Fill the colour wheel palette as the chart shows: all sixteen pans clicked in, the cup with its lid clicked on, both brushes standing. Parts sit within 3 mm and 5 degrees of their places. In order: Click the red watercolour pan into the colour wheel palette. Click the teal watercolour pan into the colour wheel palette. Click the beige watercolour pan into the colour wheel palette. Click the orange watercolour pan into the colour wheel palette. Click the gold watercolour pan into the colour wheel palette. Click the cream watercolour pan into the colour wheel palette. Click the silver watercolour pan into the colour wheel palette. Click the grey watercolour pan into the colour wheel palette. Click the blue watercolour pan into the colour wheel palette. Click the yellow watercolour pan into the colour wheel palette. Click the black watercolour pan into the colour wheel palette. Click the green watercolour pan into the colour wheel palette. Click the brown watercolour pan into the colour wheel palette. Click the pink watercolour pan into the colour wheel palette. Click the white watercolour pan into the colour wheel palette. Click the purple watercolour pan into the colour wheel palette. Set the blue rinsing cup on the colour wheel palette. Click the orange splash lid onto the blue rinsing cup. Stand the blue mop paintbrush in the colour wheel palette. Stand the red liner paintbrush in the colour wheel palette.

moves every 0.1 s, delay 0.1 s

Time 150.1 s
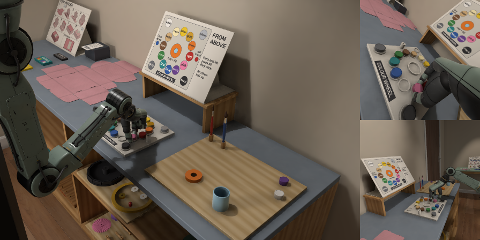C531 R454699553502600505527495596013t521533648i521577650m508554576r487551567e398675460

R500503500t500499500i501500500
R500502500i500501500
Rt500499500
R500501500t500499500i500501500
R500498500t500497500i500503500
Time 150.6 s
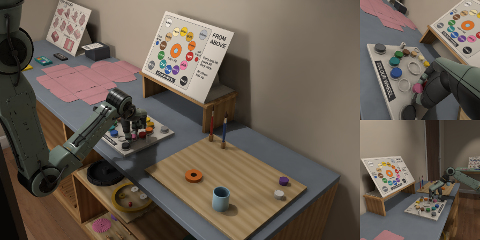C531 R454699553502600504527495596016t521531648i521579650m508554576r487551567e398676460

R500489500t500496500i500503500
R501479500t500498500
R507476496500501500500t499498501i499504500m500499506r500498505
R516479490499503501500i499503500m500500507r500497508
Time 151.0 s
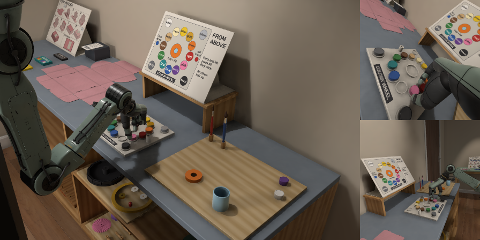C531 R455693553502600505527495596021t520528648i521582650m508554576r487551568e400675462

R531483481499504501500t499500500m500500507r500497508
R544487473500504500500m500500503r500499507
R549490471500507500500m500500503
R548493473499512500500m500500503
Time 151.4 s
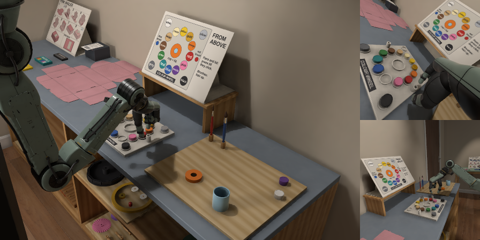C531 R470686544502600505533495594022t520528648i520585650m508553584r487548578e406675465

R548494472499518500500r500500501
R550494469499521499500m500500503
R553494466499521499500
R556494466500520499500m499500502
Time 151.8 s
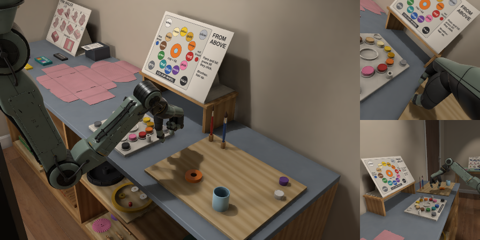C531 R492683531502600504557496582022t520528648i520585650m508553587r487548579e414673467

R556496466500517499500m499500502
R555498466499515499500
R555499465499515499500
R555499464499515499500
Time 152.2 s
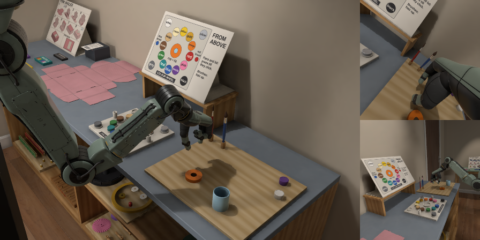C531 R517682516503600503576496565022t520528648i520585650m508553589r487548579e426670467

R554499464499515499500
R554499465499516499500
R554500465499518499500
R554501465500521499500
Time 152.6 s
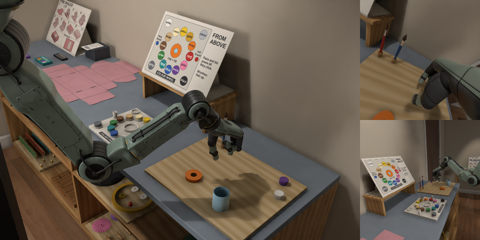C531 R542681501503600502589497545022t520528648i520585650m508553589r487548579e440665466

R551502468500523498500
R548503471499522498500
R548505472499515498500
R548506472499508498500
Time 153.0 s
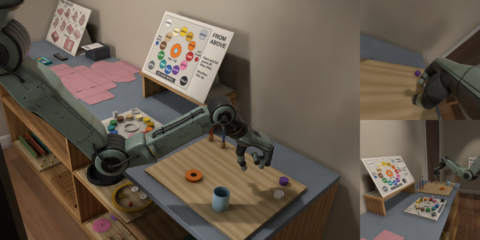C531 R564683487503600501599497516022t519528648i520585650m508553589r487548579e453657465

R543507475499504499500
R536508480499503499500
R522510488
R510511495500502498500
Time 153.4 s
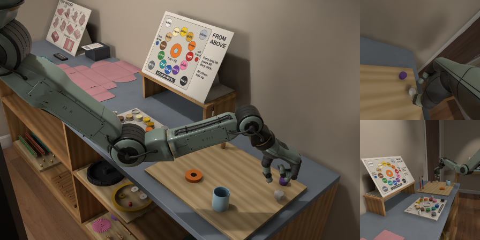C531 R582686476503600500600498509022t519528648i520586650m508553589r487548579e466647462

R503507500
hold
R500501501
hold
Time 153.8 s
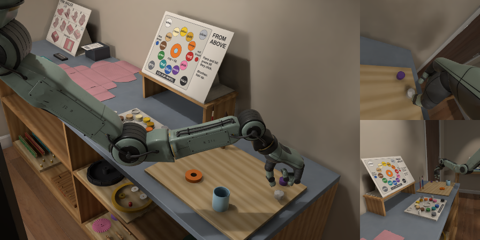C531 R584688476504600500600496508022t519528648i520585650m508553589r487548579e467645462

hold
hold
R499512501
R499525501
